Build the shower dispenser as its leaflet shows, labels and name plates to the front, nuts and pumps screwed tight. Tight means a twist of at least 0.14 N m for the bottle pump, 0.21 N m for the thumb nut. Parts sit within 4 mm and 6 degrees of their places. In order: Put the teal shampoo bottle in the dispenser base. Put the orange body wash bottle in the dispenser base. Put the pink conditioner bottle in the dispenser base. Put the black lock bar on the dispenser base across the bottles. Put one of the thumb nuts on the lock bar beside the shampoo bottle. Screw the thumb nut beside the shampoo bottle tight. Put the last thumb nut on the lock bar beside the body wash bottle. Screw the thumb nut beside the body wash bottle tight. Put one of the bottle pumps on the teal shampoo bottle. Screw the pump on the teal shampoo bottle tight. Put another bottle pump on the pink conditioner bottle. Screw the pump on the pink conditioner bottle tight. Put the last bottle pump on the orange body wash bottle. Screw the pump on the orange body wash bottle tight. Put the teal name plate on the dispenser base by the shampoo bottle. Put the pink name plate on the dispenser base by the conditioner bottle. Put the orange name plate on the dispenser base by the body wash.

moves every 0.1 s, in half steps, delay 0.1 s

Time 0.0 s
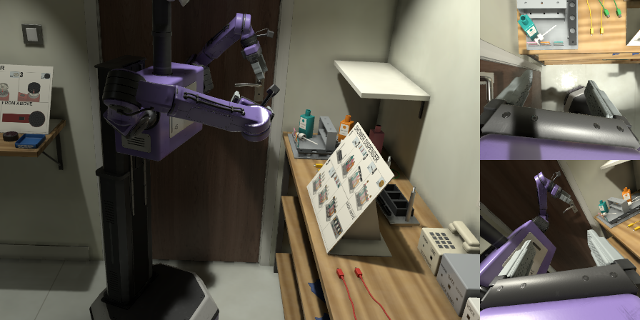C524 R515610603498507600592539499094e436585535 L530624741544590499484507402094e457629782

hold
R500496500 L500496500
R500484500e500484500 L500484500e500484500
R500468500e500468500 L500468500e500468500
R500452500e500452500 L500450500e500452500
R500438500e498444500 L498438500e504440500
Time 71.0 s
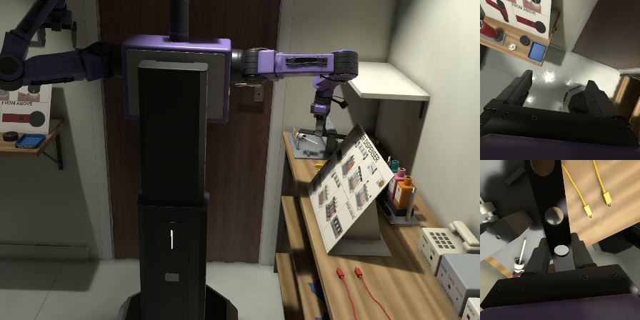C524 R591674718503600500460501408039e588585641 L341594697485590541597507522094e331599613

R498366448500590498500e470444437
R502366447500586500500
R507368444498578501500
R512370443497570503500
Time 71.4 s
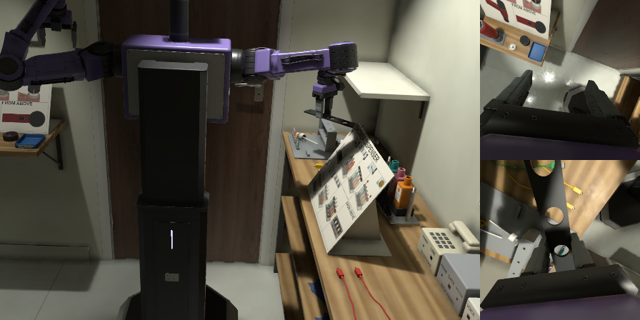C524 R591652710505600498420503440039e583577629 L341594697485590541597507522094e331599613

R519372439499560506500
R526374436498550508500
R535380430498540508500
R545388424498530508500e459476455
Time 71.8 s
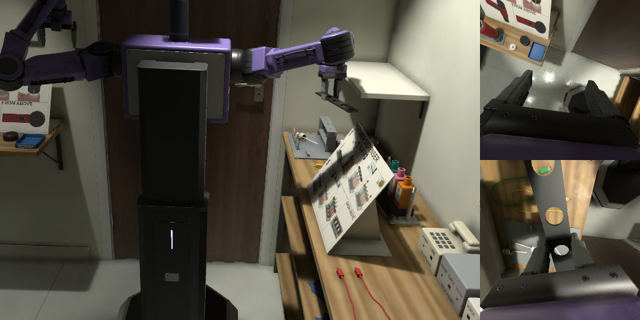C524 R593631700502600497404501472039e576568620 L341594697485590541597507522094e331599613

R559400419500520508500e472506454
R568412414e483526459
R580428408502504507500e490534465
R586444401503498505500e489528469
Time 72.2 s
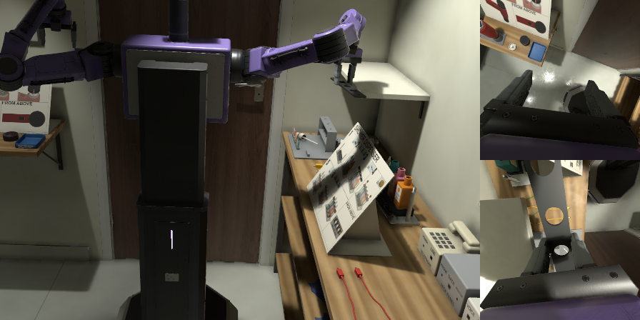C524 R602614687497600497401497485039e570566612 L341594697485590541597507522094e331599613

R589460396503496503500e488524472
R590474392
R589490388502498499500
R587504387502502499500
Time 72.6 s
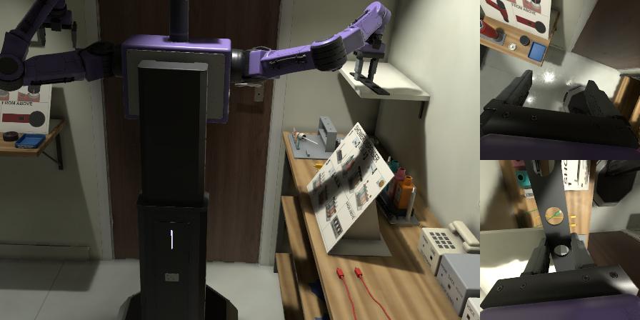C524 R616606671495600499401495484039e569571607 L341594697485590541597507522094e331599613

R585522387504506499500
R581538388502510499500e502552482
R575558395503510497500
R568578405503510497500
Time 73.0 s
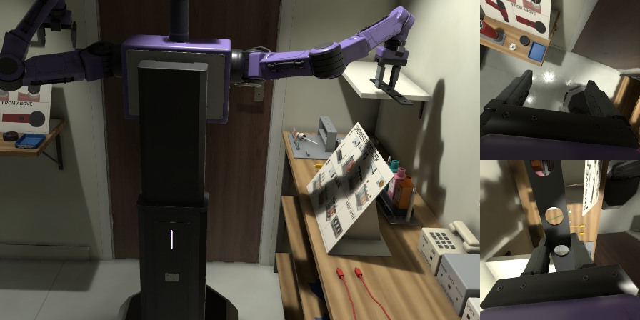C524 R630608653496600502401496486039e568576604 L341594697485590541597507522094e331599614

R557602425501508496500
R548620448
R534632469499504498500e506596501
R526638486499502498500e503596505
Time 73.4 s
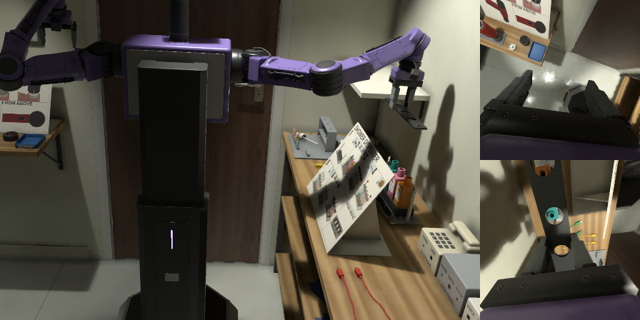C524 R640622640497600503400497491039e569589602 L341594697485590541597507522094e331599613

R520642495497500497500
R516642500
R514636501497500495500
R512624501497500495500
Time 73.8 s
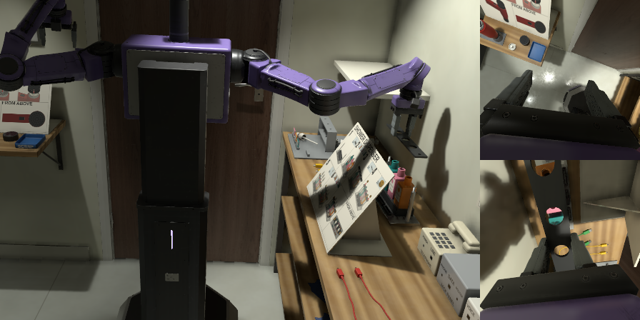C524 R644645638498600502400498492039e569604603 L341594697485590541597507522094e331599614

R511602498497500495500
R507578498
R505548497499500498500
hold
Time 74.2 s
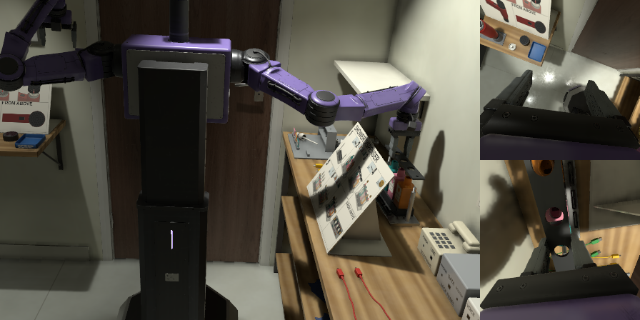C524 R646663637500600501400500493039e568612604 L341594697485590541597507522094e331599614

hold
hold
hold
R498504501
R496508501
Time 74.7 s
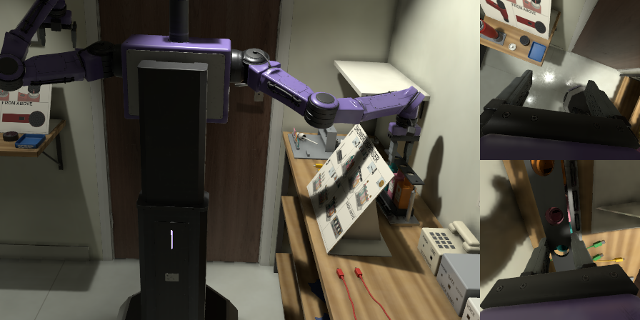C524 R646666637501600500400501493039e568613605 L341594697485590541597507522094e331599614

R496510501e498510501
R498512501e499512504
R500516502e499512504
R500522500e499512504
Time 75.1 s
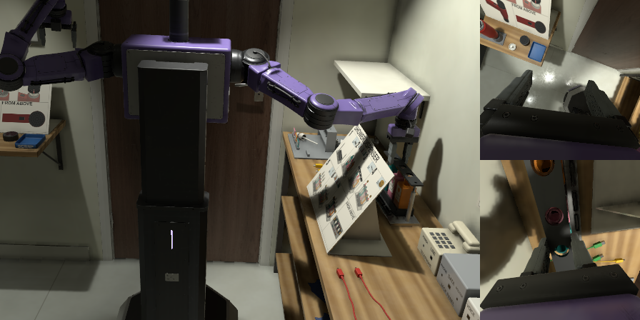C524 R645668637500600501400500493039e568614605 L341594697485590541597507522094e331599613

R500528500e499514504
R500532500e499516506
R500530500
R498522500
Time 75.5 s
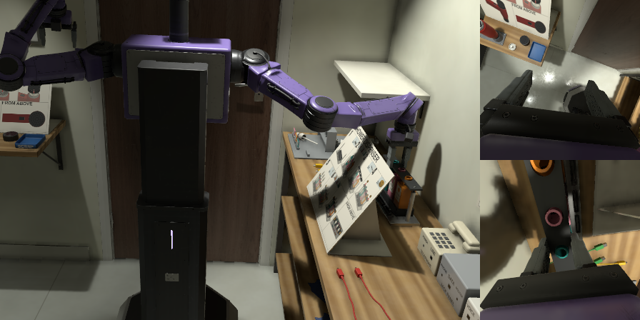C524 R646672637500600500400500493039e568617605 L341594697485590541597507522094e331599614

hold
hold
R500502500
hold
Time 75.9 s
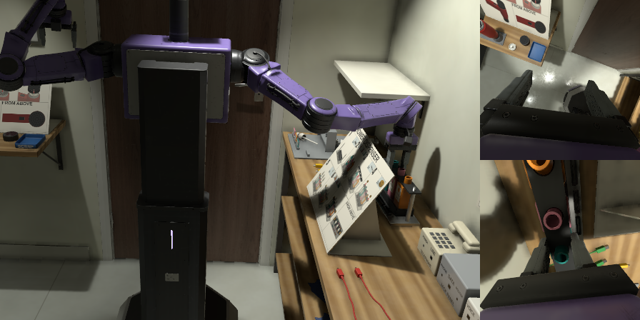C524 R645675637500600500400501493039e567618606 L341594697485590541597507522094e331599613

hold
R500502500500502500514
R500502500500502500513
hold
hold
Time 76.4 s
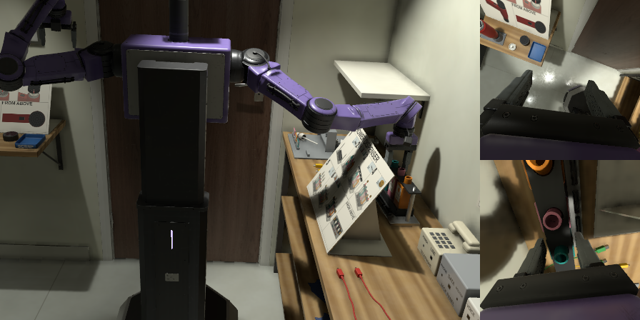C524 R645675637501600500400501493053e567618606 L341594697485590541597507522094e331599613

R500498500
R500486500
R500470500
R497448503498502500500
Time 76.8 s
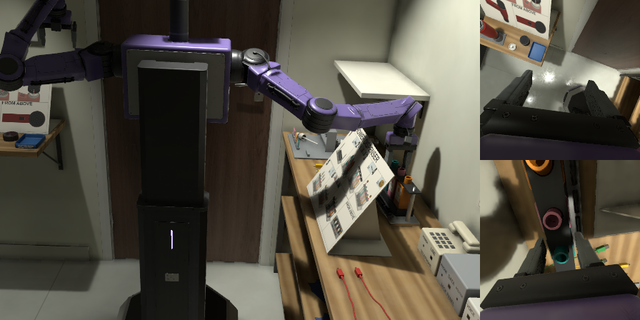C524 R645674637501600500400501493052e567618606 L341594697485590541597507522094e331599613

R489428510496506501496e505464489
R474410524490514500500e506448485
R458400537485522501500e506434485
R448392547487522501500e506420485
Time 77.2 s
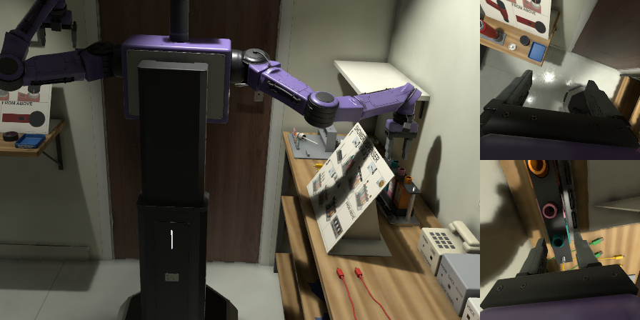C524 R643662639501600497400501498048e568612604 L341594697485590541597507522094e331599614

R441388549491516502500e503416486
R436388550496510501500e496420485
R431388549498508501500e491418487
R429390549498506501500e488418489
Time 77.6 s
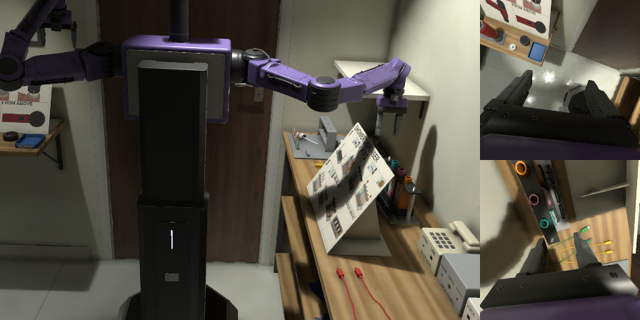C524 R634644647501600492400501507048e568599601 L341594697485590541597507522094e331600614

R425392548498508500500
R424394550498510500500
R423396553500510498500
R420402559502512499500e485426504
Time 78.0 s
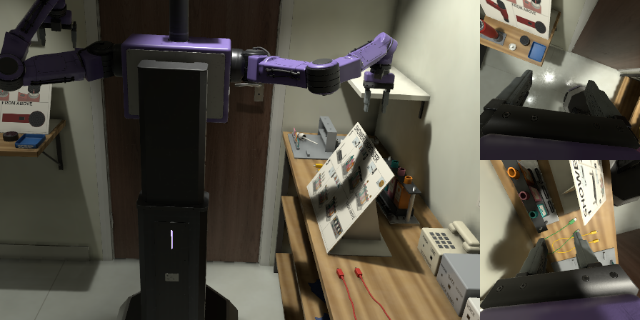C524 R622626655501600491401503512048e565586599 L341594697485590541597507522094e331599613

R413414563504510499500e488448505
R405446568504508499500e495474505
R401484569504506501500e505506503
R409534569506508501500e514536501
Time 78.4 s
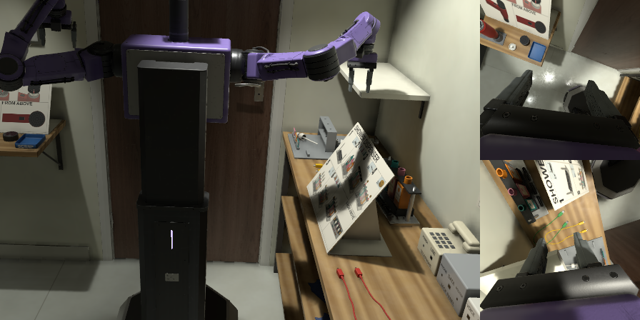C524 R607614666503600492402504517048e563576599 L341594697485590541597507522094e331599613

R425572564510512502500
R438594559512512503500
R449594551512508503500
R457576543509504504500
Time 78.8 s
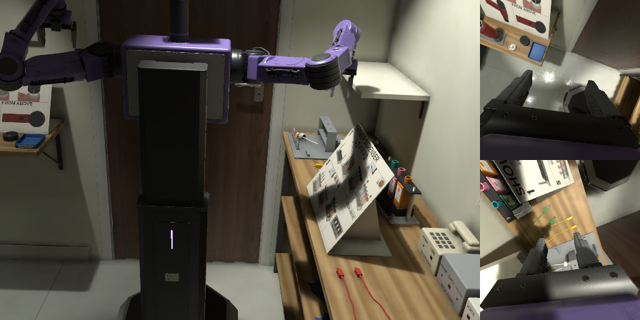C524 R595625676502600497403503523048e565582600 L341594697485590541597507522094e331600614

R463556532
R476532521
R487516509
hold
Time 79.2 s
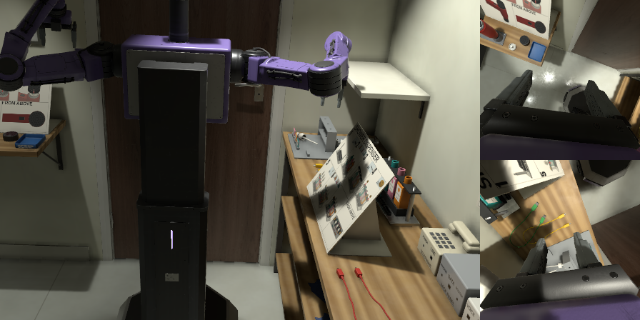C524 R590634681500600499403500524048e567588600 L341594697485590541597507522094e331600614

hold
R500500500
hold
B504500500
B514500501
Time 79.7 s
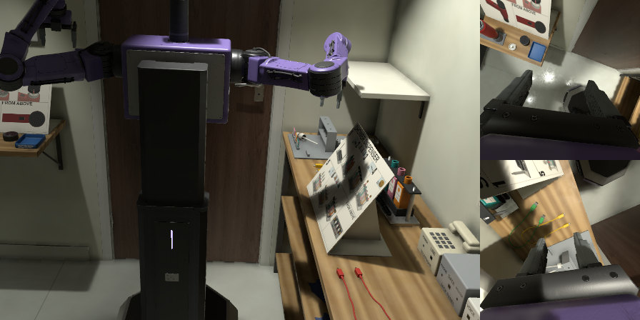C524 R589634681500600500403500524048e567588600 L341594697485590541597507522094e331600614

B529500501
B542500501
B552500502
B557500502
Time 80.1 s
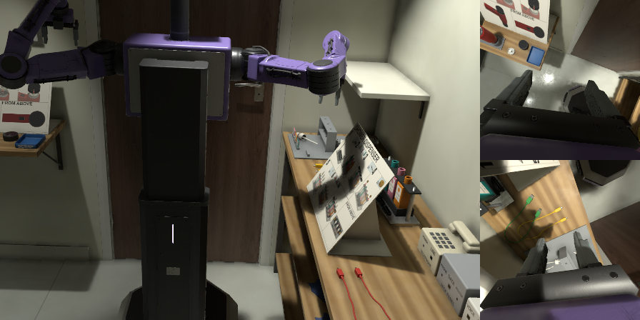C524 R589634688500600501403500524048e567588612 L341594703485590542597506522094e330600624

B557500502
B552500502
B543500502
B530500502
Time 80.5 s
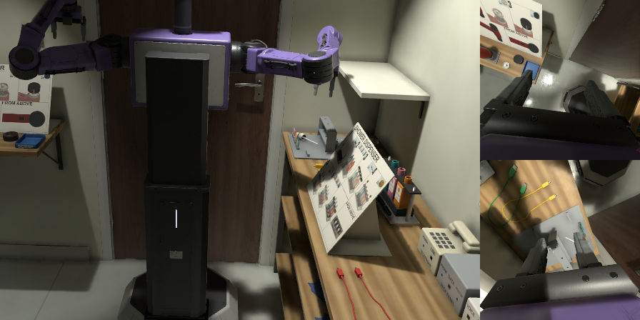C524 R588634718500600499403500524048e567588637 L340594732485590540597507522094e330600648

B515500501
hold
hold
hold
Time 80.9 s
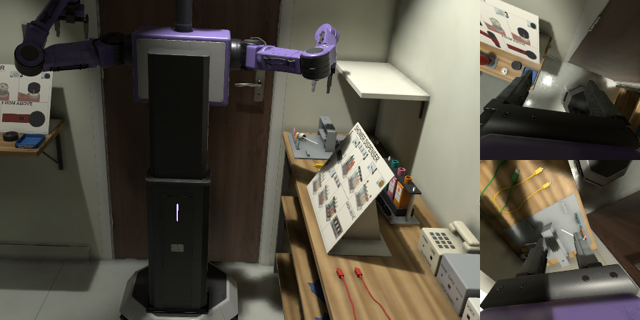C524 R588634727500600499403500523048e567588645 L339595740484590540597507523094e330599656

hold
hold
hold
R500506498e500508500 L500506498e500508500
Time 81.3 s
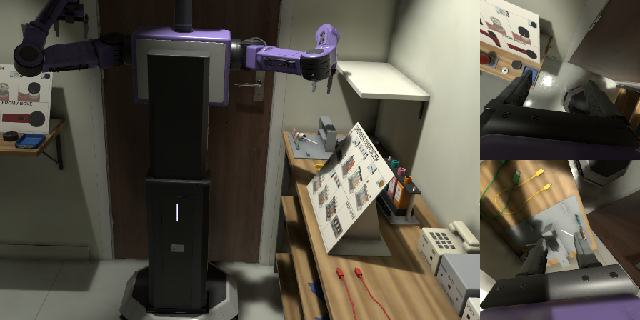C524 R588634726500600500403500523048e566588645 L340594739484590541597507523094e330600655

R501518496e500518500 L499516496e500518500
R500532498e500532500 L500532498e500532500
R500546502e500544500 L500546502e500544498
R500558502e500554500 L500558502e500556498
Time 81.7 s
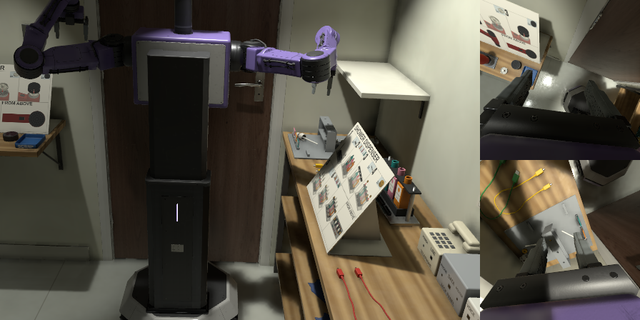C524 R588636725500600500403500523048e567590645 L340597738484590541597507523094e330602655

R500568500e500562500 L500568500e503566497
R500564498e500560500 L500566498e503564497
R500560498e500558500 L500560498e500558500
R500556500e500556500 L500556500e500556500
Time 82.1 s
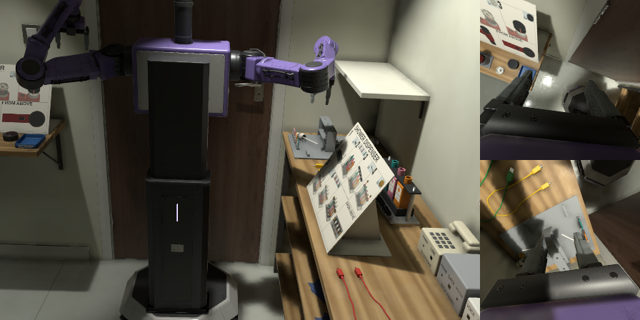C524 R588647726500600500403500523048e566600645 L339607739484590541597507523094e330612655

R500556502e500556500 L500556502e500556500
R500554502e500554500 L500554502e500554500
R500550500e500552500 L500552500e500552500
R500552500e500552500 L500552500e500552500
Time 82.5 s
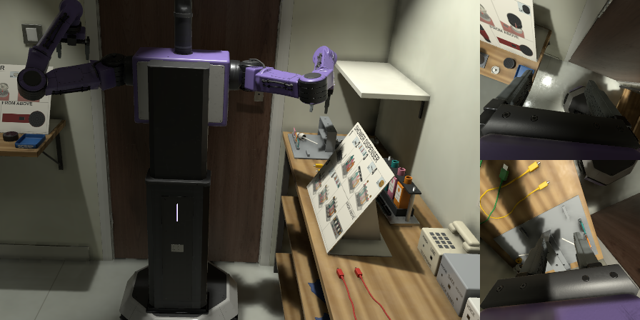C524 R588656726500600500403500523048e567609645 L339616739484590541597507523094e330621655

R500550500e500552500 L500550500e500552500
R500546500e500548500 L500546500e500546500
R500544500e500546500 L500544500e500544500
R500544500e500544500 L500544500e500544500
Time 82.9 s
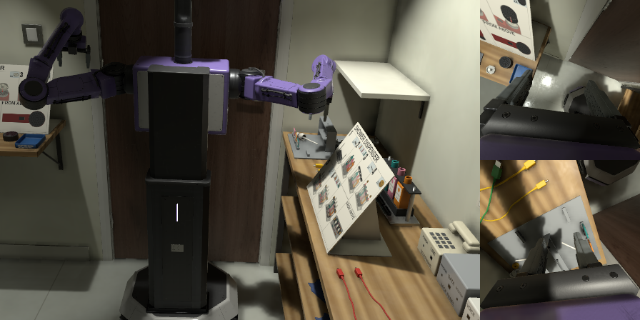C524 R588664726500600500403500523048e567617645 L339624739484590541597507523094e330629655

R500544500e500544500 L500544500e500544500
R500546500e500544500 L500546500e500546500
R500546500e500546500 L500546500e500546500
R500544500e500546500 L500544500e498544501
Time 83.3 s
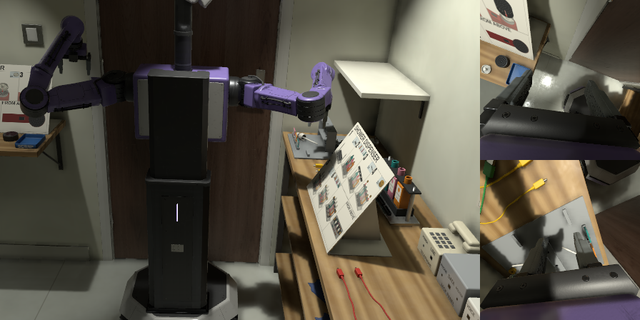C524 R588671726500600500403500523048e567625645 L339632739484590541597507523094e330637655

R500548500e500550500 L500548500e498548501
R500550500e500554500 L500550500e498552501
R500546500e500552500 L500546500e497550503
R500534500e500540500 L500534500e497538503
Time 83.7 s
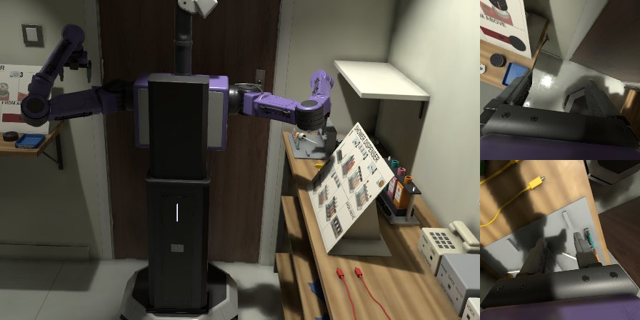C524 R588679726500600500403500523048e567633645 L339640739484590541597507523094e330644655

R500520500 L500520500
hold
hold
hold
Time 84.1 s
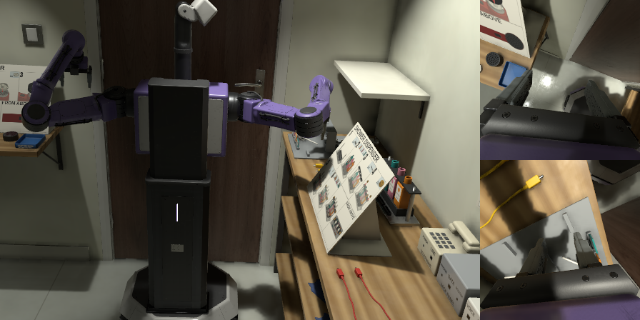C524 R588683726500600500403500523048e567638645 L339644739484590541597507523094e330649656

hold
R516514496494500500500
R535528490485498502500
R564542483479496503500
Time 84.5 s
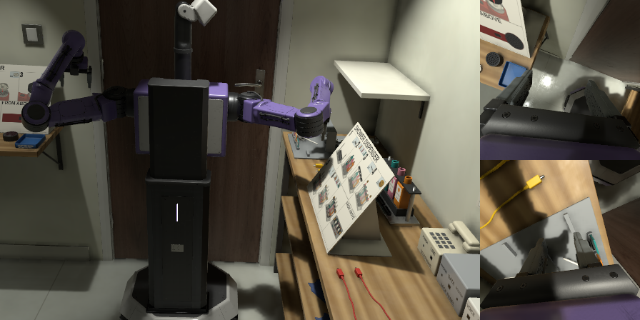C524 R589685725500600498403500523048e567638645 L339644739484590541597507523094e330649655

R590548477476494504500
R614540473481492503500e535514540
R629528473486492505500
R635516489494496507500
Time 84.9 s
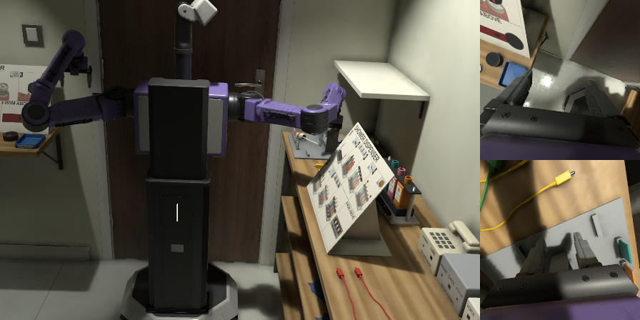C524 R604691722497599486402500520048e572637651 L339644739484590541597507523094e330649655

R636510510501502511500
R627506543505508512500
R619506569505510512500
R609502592504508509500
